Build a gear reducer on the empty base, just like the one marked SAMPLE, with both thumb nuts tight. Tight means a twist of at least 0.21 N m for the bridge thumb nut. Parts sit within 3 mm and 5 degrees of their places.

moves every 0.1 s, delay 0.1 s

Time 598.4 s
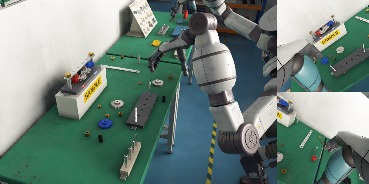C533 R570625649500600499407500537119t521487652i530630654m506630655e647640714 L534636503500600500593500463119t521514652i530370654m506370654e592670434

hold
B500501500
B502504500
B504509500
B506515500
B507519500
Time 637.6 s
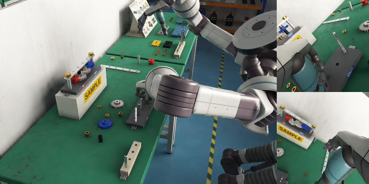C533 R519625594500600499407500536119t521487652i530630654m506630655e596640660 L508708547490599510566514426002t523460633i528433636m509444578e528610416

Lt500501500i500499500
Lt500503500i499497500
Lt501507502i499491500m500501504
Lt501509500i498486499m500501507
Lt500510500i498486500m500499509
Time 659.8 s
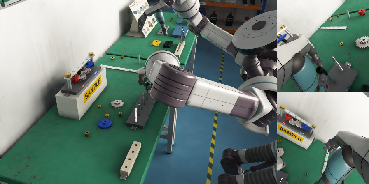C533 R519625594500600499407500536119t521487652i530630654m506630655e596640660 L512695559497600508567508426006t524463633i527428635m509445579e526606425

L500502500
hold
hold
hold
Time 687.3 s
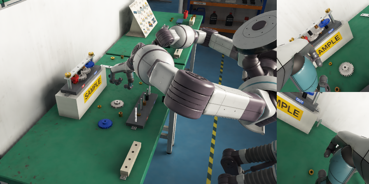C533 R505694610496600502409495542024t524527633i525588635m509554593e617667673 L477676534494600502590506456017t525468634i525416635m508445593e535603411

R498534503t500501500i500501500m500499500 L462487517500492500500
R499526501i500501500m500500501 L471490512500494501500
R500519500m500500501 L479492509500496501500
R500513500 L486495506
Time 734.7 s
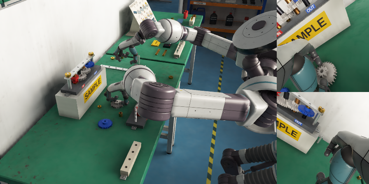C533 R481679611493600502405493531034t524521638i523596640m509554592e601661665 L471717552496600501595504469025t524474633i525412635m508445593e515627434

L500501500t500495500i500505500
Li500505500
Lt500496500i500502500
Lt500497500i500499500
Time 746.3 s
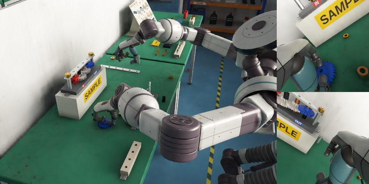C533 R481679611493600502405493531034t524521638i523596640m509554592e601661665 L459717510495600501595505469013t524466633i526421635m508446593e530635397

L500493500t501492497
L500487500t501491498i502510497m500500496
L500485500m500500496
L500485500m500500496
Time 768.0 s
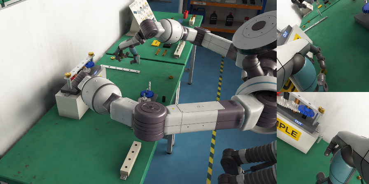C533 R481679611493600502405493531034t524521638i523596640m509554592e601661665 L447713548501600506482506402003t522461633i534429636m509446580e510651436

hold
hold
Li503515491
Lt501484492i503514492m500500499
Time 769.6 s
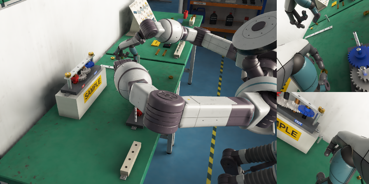C533 R481679610493600502405493531034t524521638i523596640m509554592e601661665 L486698555498600505518505402005t526461634i529428636m509444578e520628420

L546484509500488500500
L541487507500490500500
L533492506500493500500
L524496505500495499500
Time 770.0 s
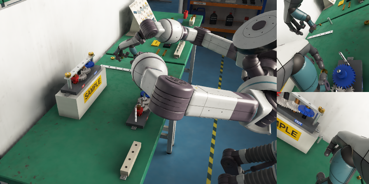C533 R481679611493600502405493531034t524521638i523596640m509554592e601661665 L503692559496600505533506406005t526461634i529428636m509444578e525614420

L516501504
L510503502500498499500
L505503501
L502502500
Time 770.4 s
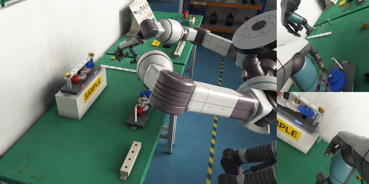C533 R481679611493600502405493531034t524521638i523596640m509554592e601661665 L509692560497600505537506407005t526461634i529428636m509444578e526611422

hold
hold
hold
L503502498500500502500
L506504497500500503500
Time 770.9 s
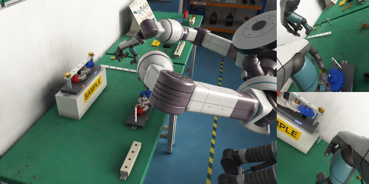C533 R481679611493600502405493531034t524521638i523596640m509554592e601661665 L510692560497600505537506407005t526461634i529428636m509444578e526611422

L506504497
L503503499
L500503500499500500500
L500504500
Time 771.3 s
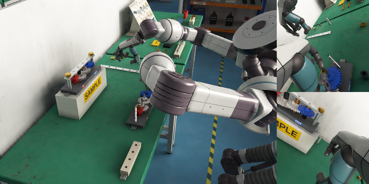C533 R481679610493600502405493531034t524521638i523596640m509554592e601661665 L512694559494600505537507407005t526461634i529428636m509444578e526610421

L500504500
L500505500
L500504500
L500504500e498505499
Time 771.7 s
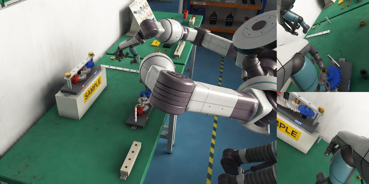C533 R481679611493600502405493531034t524521638i523596640m509554592e601661665 L512696559494600504537506407005t526461634i529428636m509444578e525611422

hold
hold
hold
hold
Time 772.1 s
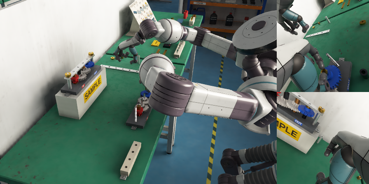C533 R481679611493600502405493531034t524521638i523596640m509554592e601661665 L511696559494600504537506407005t526461634i529428636m509444578e525612422

L500500500
hold
L500502500
L500506500
L500508500
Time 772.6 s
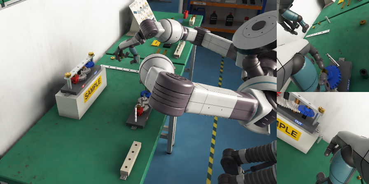C533 R481679611493600502405493531034t524521638i523596640m509554592e601661665 L512697559494600504537506407005t526461634i529428636m509444578e525612422

L500508500
L500505500
L500504500
hold
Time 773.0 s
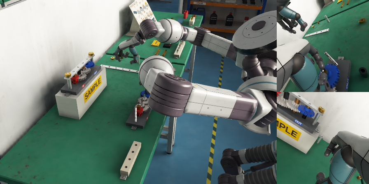C533 R481679611493600502405493531034t524521638i523596640m509554592e601661665 L512699559494600504537506407005t526461634i529428636m509444578e524613422

hold
L500501500
hold
hold
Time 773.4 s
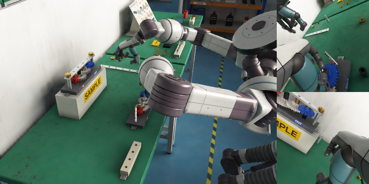C533 R481679611493600502405493531034t524521638i523596640m509554592e601661665 L512700559494600504537506407005t526461634i529428636m509444578e524613422

R499503511t500501497i500498497 Lt501487494i500513492
R497507523t500505495i501495495 L500501500t501495498i500505497
R496511536 Lt500501500i501500500
R495513543i501496498 L500500501i502499500
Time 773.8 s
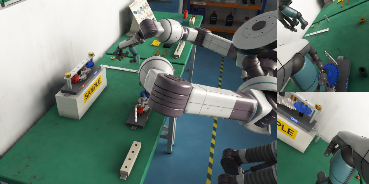C533 R480681618493600502405493531027t524525634i524591636m509554592e604663667 L512700559494600504537506407005t527461634i528428636m509444578e524613422

R494514551t500502499e520505511 Lt500502500i501498500
R494515553t500497502e519504510 L500498500
R494516555t501501501i501496499m500500499e518506509 L500493499t500504500i500496500
R494516555500500501500t501501500i500499500m500500501e515508507 L498487500t499506500i498491500m500501505
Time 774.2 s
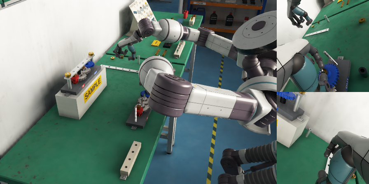C533 R478687639493600502405493531026t524525634i525589635m509554592e611665671 L512699559494600504537506407008t526464634i529426636m509444578e524613422

R494516556e514507506 L487482499t498507501i497490500m500501507
R493515555t500501499i499502500m500500501e512505505 L474478498t498503500m500500507
R493516555501500501500 L461479495501499499500m500500508
R493517555i500501500 L453483494t499498499i499499499m500500507
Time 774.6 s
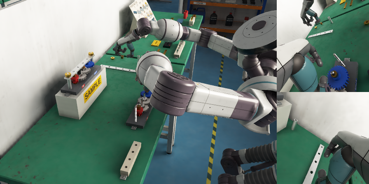C533 R476693659493600502405493531024t524527633i525589635m509554593e614667672 L505692558494600504537506407018t525469634i527417636m509445585e526611421

R493516555 L447486494501499499500m500501506e496511497
R494517555 L446487494501499499500
R494517555 L447488494m500500502
R494518554 L449488494501499499500
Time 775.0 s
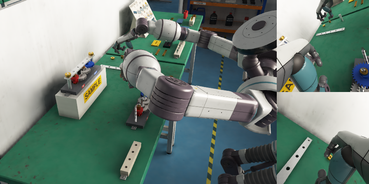C533 R473700681493600502405492530024t524527633i525589635m509554593e615669672 L484686556496600505539506408016t524468633i526416635m509446592e525615420

R494516548501500502500e494503497 L454490495500499499500
R495515541e494501497 L460491495500499499500
R496513529 L470493497
R497512520 L478495497
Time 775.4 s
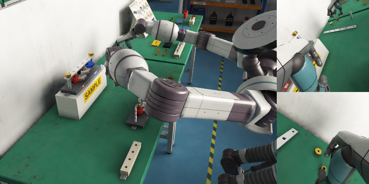C533 R471706700492600503405491530024t524527633i525589635m509554593e612671671 L466682554498600506540506408016t524467633i526416635m509446593e522618422

R498510511 L485496499
R500507507 L491498499
L496499499
hold
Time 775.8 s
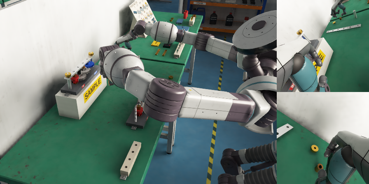C533 R471710704491600503405491530024t524527633i525589635m509554593e611672670 L461681554498600506540506408016t524467633i526416635m509446593e521620424

hold
hold
L500501500
hold
hold
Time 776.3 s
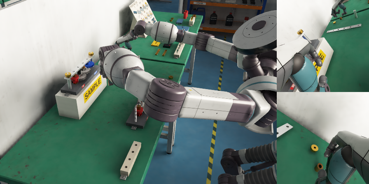C533 R471710704491600503405491530024t524527633i525589635m509554593e611672670 L461681553498600506540506408016t524467633i526416635m509446593e521619424

L500500501
hold
hold
L500501500
hold
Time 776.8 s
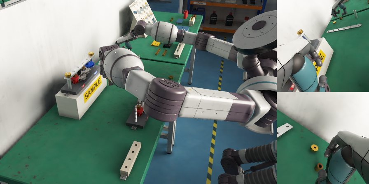C533 R471710704491600503405491530024t524527633i525589635m509554593e611672670 L461681554498600506540506409016t524467633i526416635m509446593e521619425

hold
R500507500t500503500i500496500
R500513500t500505500i501495500
R500517500i501495500 L500500500
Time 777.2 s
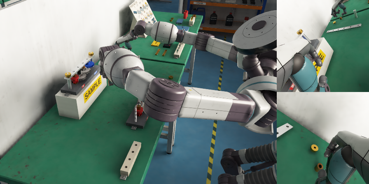C533 R471710704491600503405491530024t524527633i525589635m509554593e611672670 L461681554497600506540506409016t524467633i526416635m509446593e521620424

R499514500t500503500i501495500
R500511500t500502500i500495500
R500507500i500495500
R500503500t500502500i501495500
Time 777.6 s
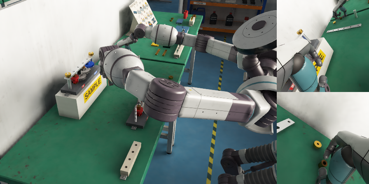C533 R471716704491600503405491530015t524532633i526582635m509554593e611675670 L461681554497600506540506409016t524467633i526416635m509446593e521620424

Rt500503500i501495500
Rt500504500i501495500
Rt500504500i500495500
Rt500504500i500495500
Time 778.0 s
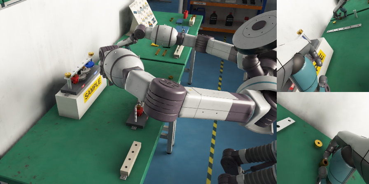C533 R471717704491600503405491530009t524535633i527576635m509554593e611676670 L461681554497600506540506409016t524467633i526416635m509446593e521620424

Rt500499500i500499500
Rt500501499i500498499m500500498
R500500500t500503498i501497498m500499496
R500497500t500505497i501496497
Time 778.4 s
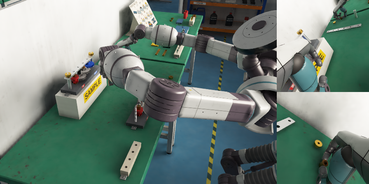C533 R471717704491600503405491530008t524536634i527574636m509554593e611676670 L461681554497600506540506409016t524467633i526416635m509446593e521620424

R500493500m500500496
R500488500t501506498i501494498m500500496
R500486500m500500496
R500486500m500500496
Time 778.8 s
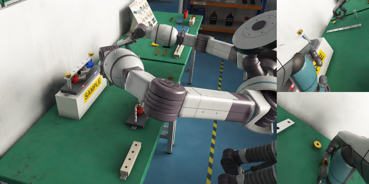C533 R471715704491600503405491530005t524538632i527573634m509554588e611675670 L461681554498600506540506408016t524467633i526416635m509446593e521620424

R500488500m500500496
R500493500
Rm500500496
hold
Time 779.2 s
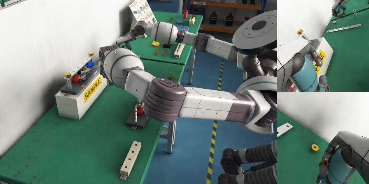C533 R471710704491600503405491530005t524538633i527572635m509554583e610673670 L461681554497600506540506409016t524467633i526416635m509446593e521620424

hold
R503498489m500502498
R506495476e512497507
R509493463e517496509
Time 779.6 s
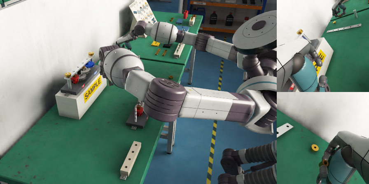C533 R471710701491600503405491530006t524538633i527572635m509555579e613673671 L461681554498600506540506408016t524467633i526416635m509446593e521620424

R511491456
R513491449
R513491444
R513490443
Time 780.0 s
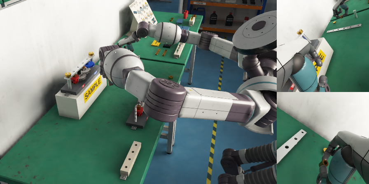C533 R476706683491599504405490530006t524538633i527572635m509556579e620672674 L461681554498600506540506408016t524467633i526416635m509446593e521620424

R513489442499500499500e507496503
R514490443e504495502
R514489443e501495501
R514490443e497498499
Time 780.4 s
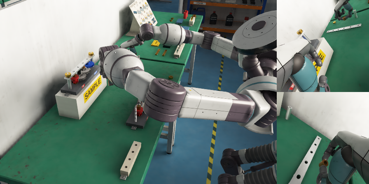C533 R480703663491599504405490531006t524538633i527572635m509556579e622671675 L461681554498600506540506408016t524467633i526416635m509446593e521620424

R513489443e494497498
R513490442e492497497
R513490442e489497496
R513490442e486496495
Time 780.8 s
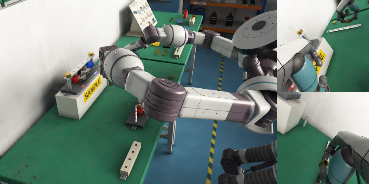C533 R486698641491599504405490531006t524538633i527572635m509556579e620670675 L461681554498600506540506408016t524467633i526416635m509446593e521620424

R513489443
R513489443
R514489443
R513490443e475495488
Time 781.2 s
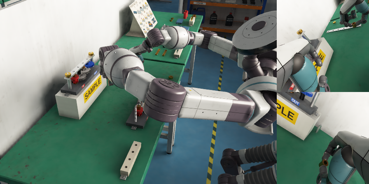C533 R492694615491600503405490531006t524538633i527572635m509556579e612669671 L461681554498600506540506408016t524467633i526416635m509446593e521620424

R513489443500500500500e474493487
R513489443e471492484
R514490443e469493482
R513491443e467493480
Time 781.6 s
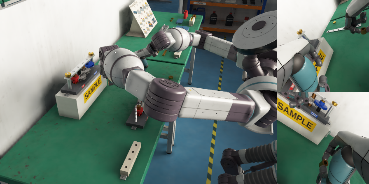C533 R496690595490599503405489531006t524538633i527572635m509556579e604667667 L461681554498600506540506408016t524467633i526416635m509446593e521620424

R513491443e465493477
R513492443e464493474
R513494444e465494473
R512497449
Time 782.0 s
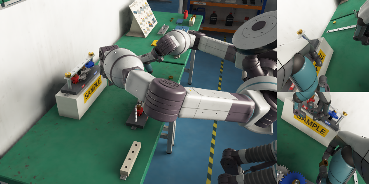C533 R502686572490599503405490531006t524538633i527572635m509556579e590665658 L461681554498600506540506408016t524467633i526416635m509446593e521620424

R510501457
R507506469
R505508479
R503508488
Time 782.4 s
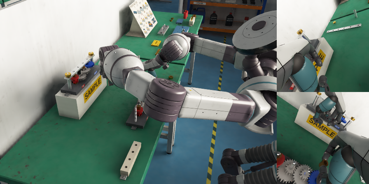C533 R506687553491599503405490531006t524538633i527572635m509556579e578664647 L461681553498600506540506409016t524467633i526416635m509446593e521620424

R502507494
R501504498
hold
hold
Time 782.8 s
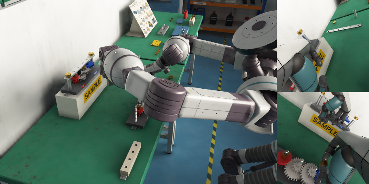C533 R507689550491600503405490531006t524538633i527572635m509556579e577666646 L461681554498600506540506408016t524467633i526416635m509446593e521620424

R500504497
R500507495
R500508495e498501498
R500506498501500501500
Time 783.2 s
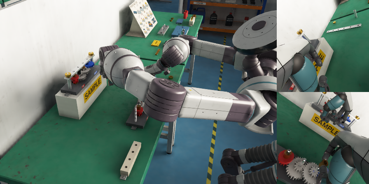C533 R507691549491600503405490531006t524538633i527572635m509556579e576667645 L461681554498600506540506409016t524467633i526416635m509446593e521620424

R500505499
R500505500
R500505500
R500505500
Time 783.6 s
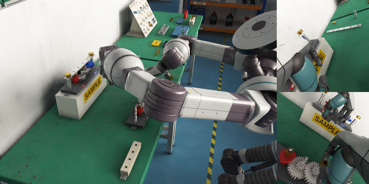C533 R507694549490599504405489531006t524538633i527572635m509556579e576667645 L461681554497600506540506408016t524467633i526416635m509446593e521620424

R500504500
R500503500
R500502500
hold
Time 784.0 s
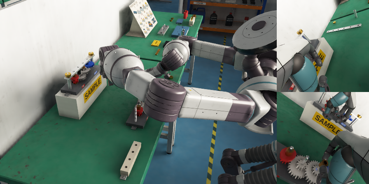C533 R507695549490599504405489531006t524538633i527572635m509556579e577668645 L461681554497600506540506409016t524467633i526416635m509446593e521620424

Rt502505499
hold
hold
R500507500
